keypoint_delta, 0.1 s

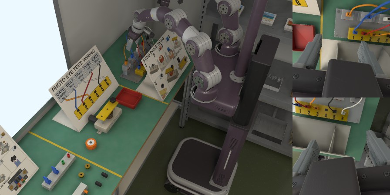R 107 1125 1745, -20 98 3, 13 0 99, 94. L -65 1175 1509, -23 96 14, 52 0 85, 72. Base. Camera 1456, 1 73 68, 100 -1 0

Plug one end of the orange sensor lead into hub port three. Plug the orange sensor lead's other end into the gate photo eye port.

R500500500499500500499500500 L510465472539504510488503495
